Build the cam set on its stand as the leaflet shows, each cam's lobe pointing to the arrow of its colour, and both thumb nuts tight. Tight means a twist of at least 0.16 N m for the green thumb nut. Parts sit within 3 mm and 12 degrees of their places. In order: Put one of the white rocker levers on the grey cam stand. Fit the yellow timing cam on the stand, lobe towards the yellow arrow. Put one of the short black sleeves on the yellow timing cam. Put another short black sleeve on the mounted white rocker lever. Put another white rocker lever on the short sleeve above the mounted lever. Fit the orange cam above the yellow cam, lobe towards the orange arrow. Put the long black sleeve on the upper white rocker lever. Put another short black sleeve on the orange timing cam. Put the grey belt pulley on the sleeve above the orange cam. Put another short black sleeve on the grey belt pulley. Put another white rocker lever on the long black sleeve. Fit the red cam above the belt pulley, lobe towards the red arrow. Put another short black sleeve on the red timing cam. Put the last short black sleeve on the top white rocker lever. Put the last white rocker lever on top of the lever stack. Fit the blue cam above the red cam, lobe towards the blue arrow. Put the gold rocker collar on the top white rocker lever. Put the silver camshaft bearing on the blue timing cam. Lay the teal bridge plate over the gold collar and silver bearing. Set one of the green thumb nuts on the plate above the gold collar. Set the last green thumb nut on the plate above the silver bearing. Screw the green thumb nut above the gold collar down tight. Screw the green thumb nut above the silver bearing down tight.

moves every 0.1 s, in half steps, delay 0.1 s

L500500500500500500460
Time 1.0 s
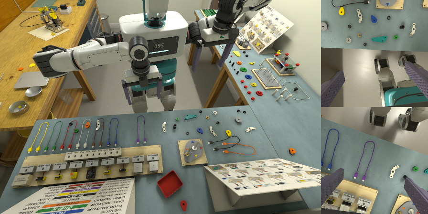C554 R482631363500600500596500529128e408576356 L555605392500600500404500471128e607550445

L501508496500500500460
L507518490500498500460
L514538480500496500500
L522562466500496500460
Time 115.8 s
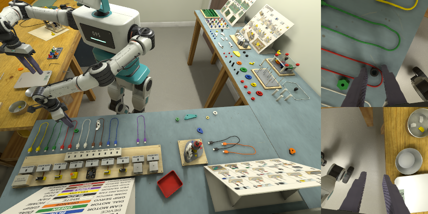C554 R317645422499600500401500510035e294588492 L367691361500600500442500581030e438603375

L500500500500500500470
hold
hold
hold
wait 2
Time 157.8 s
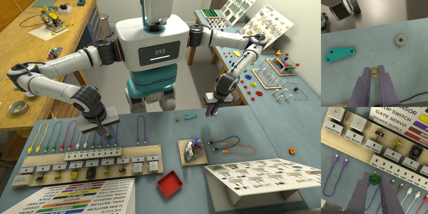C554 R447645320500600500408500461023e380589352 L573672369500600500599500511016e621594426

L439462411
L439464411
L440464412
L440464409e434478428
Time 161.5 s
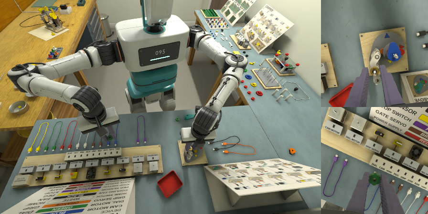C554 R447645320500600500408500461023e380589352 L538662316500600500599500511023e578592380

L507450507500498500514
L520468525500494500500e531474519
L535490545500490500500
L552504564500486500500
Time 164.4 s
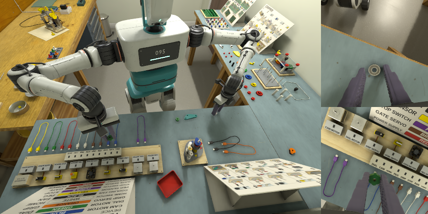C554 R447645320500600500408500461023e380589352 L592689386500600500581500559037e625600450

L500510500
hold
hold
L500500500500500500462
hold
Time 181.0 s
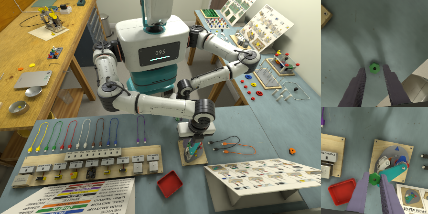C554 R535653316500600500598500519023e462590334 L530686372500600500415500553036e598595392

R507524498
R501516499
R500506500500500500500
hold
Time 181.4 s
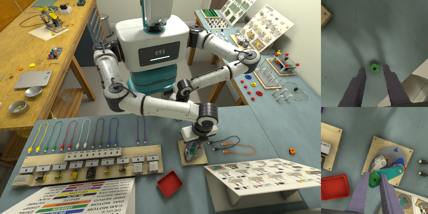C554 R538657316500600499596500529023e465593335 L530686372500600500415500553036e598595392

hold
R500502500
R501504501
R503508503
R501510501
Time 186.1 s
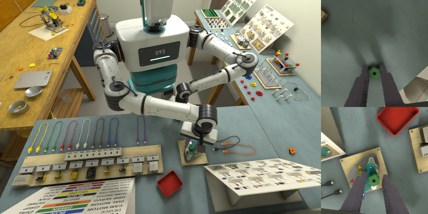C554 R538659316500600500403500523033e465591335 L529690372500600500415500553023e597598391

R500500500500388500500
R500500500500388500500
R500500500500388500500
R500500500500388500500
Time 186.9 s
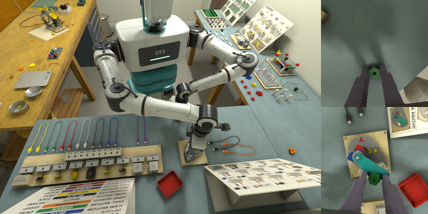C554 R538659316500600500493500400033e465593335 L529690372500600500415500553023e597598391

R500500500500388500500
R500500500500388500500
R500500500500388500500
R500500500500388500500
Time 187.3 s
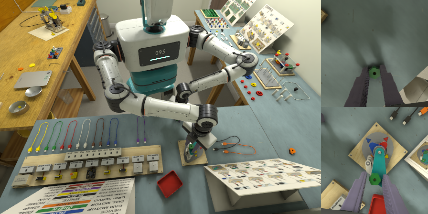C554 R538659316500600500571500430033e465593335 L529690372500600500415500553023e597598391

R500500500500388500500
R499500499501388501500
R499500499501388501500
R500500500500388500500
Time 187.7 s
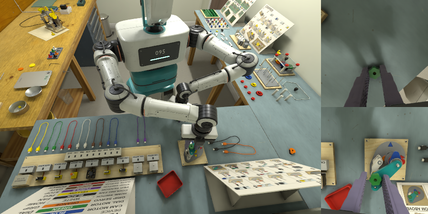C554 R538659316500600500600500509033e465594335 L529690372500600500415500553023e597598391

R500500500500388500500
R500500500500392500467
R500500500500418500500
R500498500499450501500
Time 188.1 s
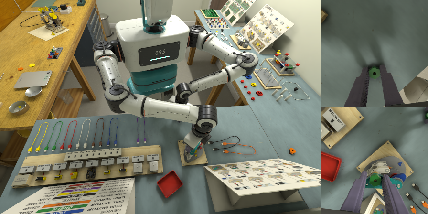C554 R538659316500600500562500579030e465594335 L529690372500600500415500553023e597598391

R497498497499476501500
hold
hold
hold
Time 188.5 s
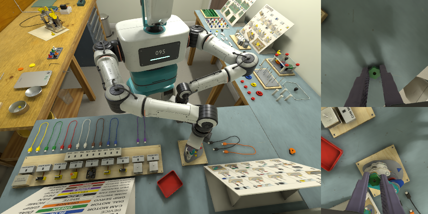C554 R538659317500600500548500588024e465594335 L529690372500600500415500553023e597598391

hold
R499498499500536500500
R499498499500572500500
R497498497499594501500
R497498497499608501500
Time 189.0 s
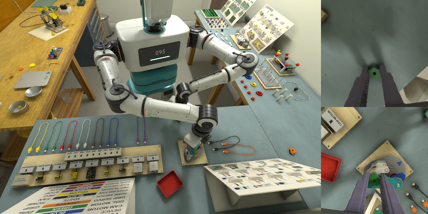C554 R538659317500600500575500566024e465594335 L529690372500600500415500553023e597598391

R497498497499614499500
R497500497500614500500
R497500497500616500500 L500500500
R497500497499616501500
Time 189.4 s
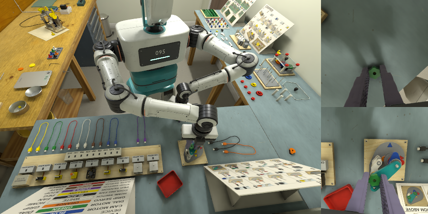C554 R538659317500600500599500488024e465594335 L529690372500600500415500553023e597598391

R497500497499616501500
R497500497500616500500
R497500497500616500500
R497500497500614500500
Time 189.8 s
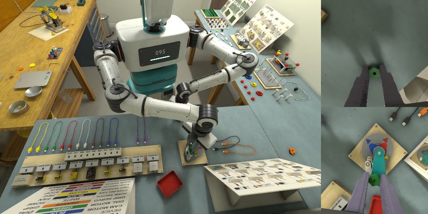C554 R538659317500600500555500416024e465594335 L529690372500600500415500553023e597598391

R496500499500614500500e501492499
R496500499500616500500
R496500499500616500500
R496500499500616500500
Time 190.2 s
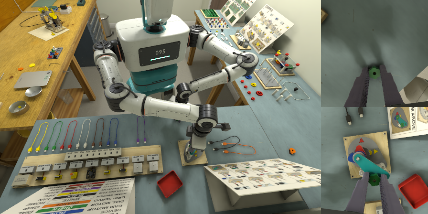C554 R538659316500600500472500404024e465593335 L529690372500600500415500553023e597598391

R496500499501616501500
R496500499501616501500
R496500499500616500500
R497500500500614500500
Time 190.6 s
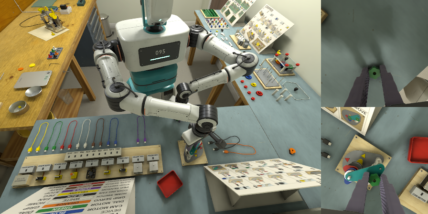C554 R538659316500600500409500459024e465592335 L529690372500600500415500553023e597598391

R497500500500614500500
R497500500500616500500
R497500500500616500500
R497500500500614500500
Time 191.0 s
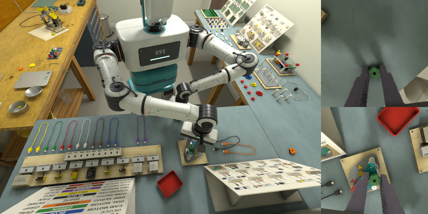C554 R538660316500600500410500543024e465591335 L529690372500600500415500553023e597598391

R499500499500614500500
R499500499500610500510e500486503
R499500499500584500500
R499500499500554500500
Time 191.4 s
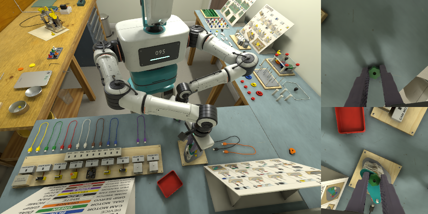C554 R538660316500600500469500595024e465590335 L529690372500600500415500553023e597598391

R499500499500528500500
hold
hold
hold
hold
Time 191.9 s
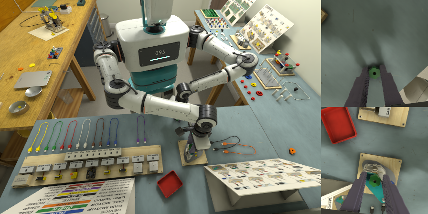C554 R538660316500600500487500599034e465589335 L529690372500600500415500553023e597598391

R500500500500466500500
R500500500500430500500
R500500500500408500500
R500500500500394500500
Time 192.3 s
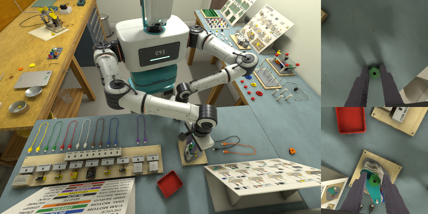C554 R538660316500600500453500588034e465590335 L529690372500600500415500553023e597598391

R500500500500388500500
R500500500500388500500
R500500500500388500500
R500500500500388500500
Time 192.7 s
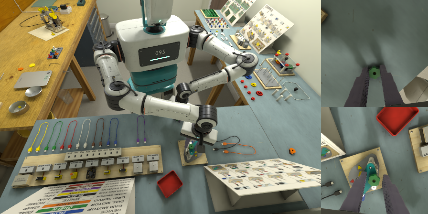C554 R538660316500600500403500523034e465591335 L529690372500600500415500553023e597598391

R500500500500388500500
R500500500500388500500
R500500500500388500500
R500500500500388500500
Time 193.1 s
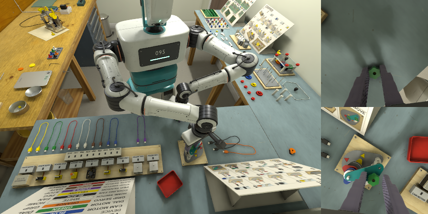C554 R538659316500600500419500441034e465592335 L529690372500600500415500553023e597598391

R500500500500388500500
R500500500500388500500
R500500500500388500500
R500500500500388500500
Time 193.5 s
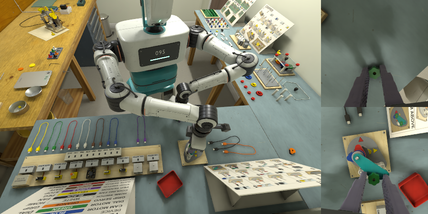C554 R538659316500600500492500400034e465593335 L529690372500600500415500553023e597598391

R500500500500388500500
R500500500500388500500
R500500500500386500500
R500500500500386500500
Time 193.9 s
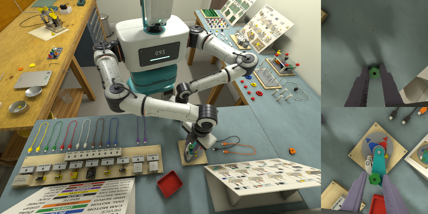C554 R538659316500600500571500429034e465593335 L529690372500600500415500553023e597598391

R500500500500388500500
R500500500501388501500
R500500500501388501500
R500500500500388500500
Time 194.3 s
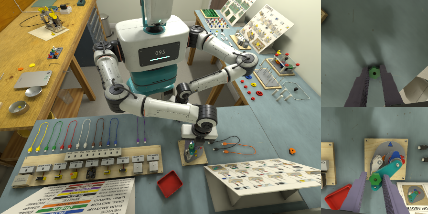C554 R538659316500600500600500508034e465594335 L529690372500600500415500553023e597598391

R500500500500388500500
R500500500499394501467
R500500500499420501500
R500500500500448500500
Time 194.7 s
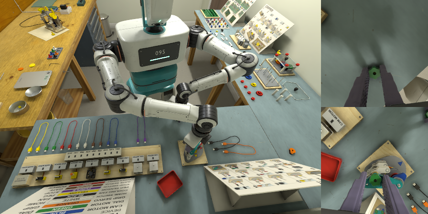C554 R538659316500600500563500578034e465594335 L529690372500600500415500553023e597598391

R500500500500474500500
hold
hold
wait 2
R499500499500534500500
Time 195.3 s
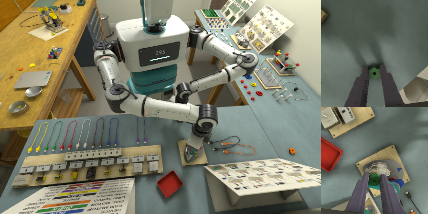C554 R538659317500600500548500587024e465594335 L529690372500600500415500553023e597598391

R499500499500570500500
R497500497500594500500
R497500497500608500500
R497500497500614500500
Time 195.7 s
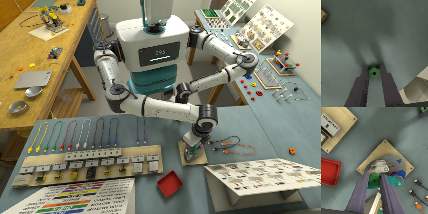C554 R538659317500600500582500558024e465594335 L529690372500600500415500553023e597598391

R497500497500614500500
R497500497500614500500
R497500497500614500500
R497500497500614500500
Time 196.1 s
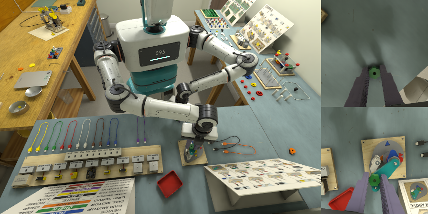C554 R538660317500600500597500476024e465594335 L529690372500600500415500553023e597598391

R497500497499614501500
R497500497499616501500
R497500497500616500500
R496500499500614500500
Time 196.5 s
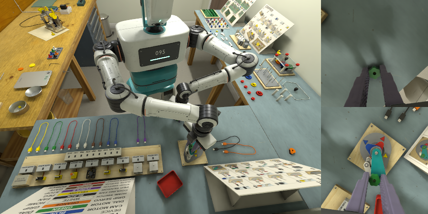C554 R538660316500600500545500411024e465594335 L529690372500600500415500553023e597598391

R496500499500614500500
R496500499500614500500
R496500499500614500500
R496500499500614500500e501492499
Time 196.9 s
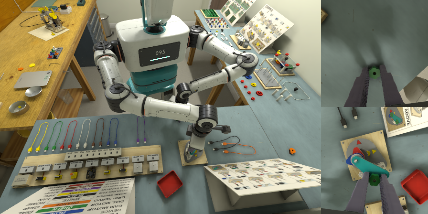C554 R538660316500600500461500408024e465593335 L529690372500600500415500553023e597598391

R496500499501614501500
R496500499501614501500
R496500499500616500500
R497500500500616500500
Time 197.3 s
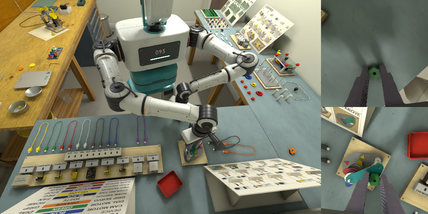C554 R538660316500600500405500469024e465592335 L529690372500600500415500553023e597598391

R497500500500614500500
R497500500500614500500
R497500500500614500500
R499500499500614500500
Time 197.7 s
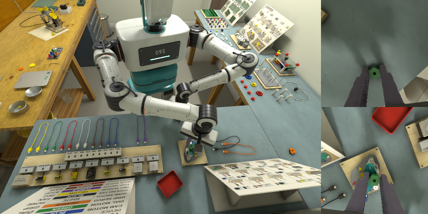C554 R538660316500600500415500553024e465591335 L529690372500600500415500553023e597598391

R499500499500610500510
R499500499500584500500
R499500499500552500500e499492501
R499500499500526500500
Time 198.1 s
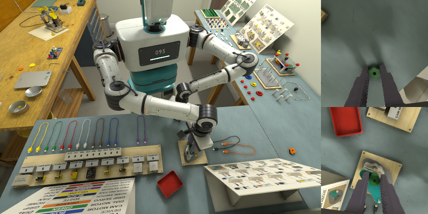C554 R538660316500600500475500597024e465591335 L529690372500600500415500553023e597598391

hold
hold
hold
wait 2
R500500500500466500500
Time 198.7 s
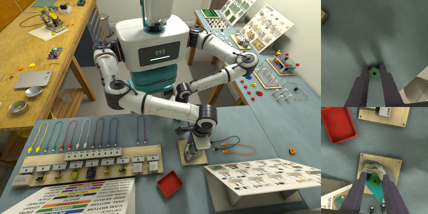C554 R538660316500600500486500599034e465590335 L529690372500600500415500553023e597598391

R500500500500430500500
R500500500500408500500
R500500500500396500500
R500502500500390500500
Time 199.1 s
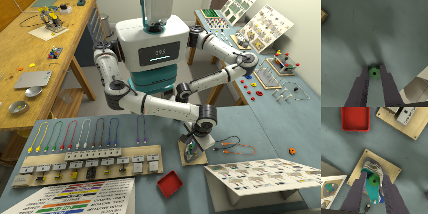C554 R538660316500600500444500583034e465590335 L529690372500600500415500553023e597598391

R500502500500388500500
R500500500500388500500
R500500500500388500500
R500500500500388500500
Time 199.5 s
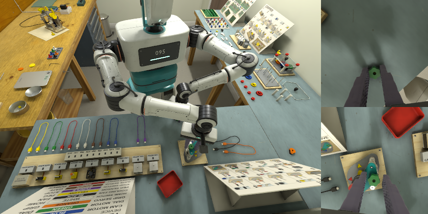C554 R538660316500600500401500513034e465592335 L529690372500600500415500553023e597598391

R500500500500386500500
R500500500500386500500
R500500500500388500500
R500500500500388500500
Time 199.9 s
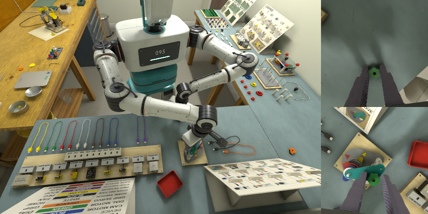C554 R538660316500600500426500432034e465592335 L529690372500600500415500553023e597598391

R500500500500388500500
R500500500500388500500
R500500500500388500500
R500500500500388500500
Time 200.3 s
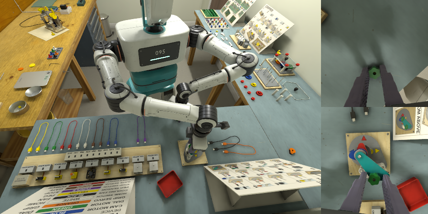C554 R538660316500600500503500400034e465593335 L529690372500600500415500553023e597598391

R500500500500388500500
R500500500500388500500
R500500500500388500500
R500500500500388500500
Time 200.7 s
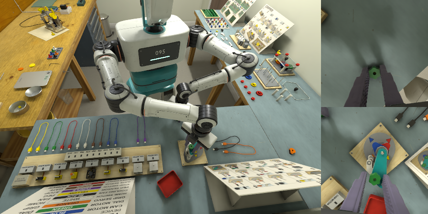C554 R538660316500600500578500438034e465594335 L529690372500600500415500553023e597598391

R500500500500388500500
R500500500499388501500
R499500499499388501500
R500500500500388500500
